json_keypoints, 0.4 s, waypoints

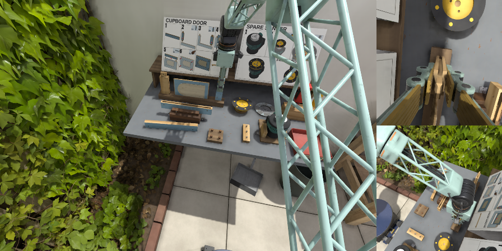R 946 223 936, 1 0 -100, -100 -2 -1, 19. Camera 57 227 1581, 64 14 -75, 21 -98 0
{"arm": {"points": [944.9, 222.9, 1055.6, 965.1, 223.2, 935.8, 926.6, 222.5, 935.5]}}

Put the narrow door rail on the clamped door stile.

{"arm": {"points": [938.7, 232.0, 1120.9, 949.5, 232.1, 1001.0, 929.6, 231.8, 1000.8]}}
